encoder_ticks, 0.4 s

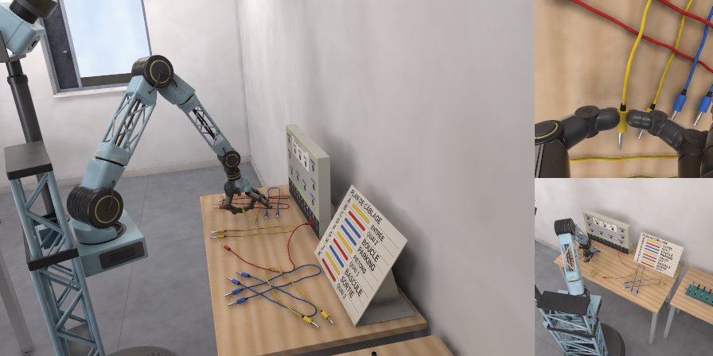R joints -24 35 -13 117 24 19 12, 672 150 42, 19 5 -98, 92 -35 16, 6, tips 0 -17 157, 30 114 166, 0 13 160, -30 115 165. Torso joints 471. Base. Camera -82 -1439 888, 45 81 -37, 86 -51 -7
1774,2448,1902,3378,2324,2264,2185,6,0,-17,157,30,114,166,0,13,160,-30,115,165,471,0,0,2048

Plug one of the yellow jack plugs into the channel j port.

1766,2438,1892,3377,2317,2277,2193,0,0,-12,154,30,109,168,0,3,155,-30,110,168,471,0,0,2048
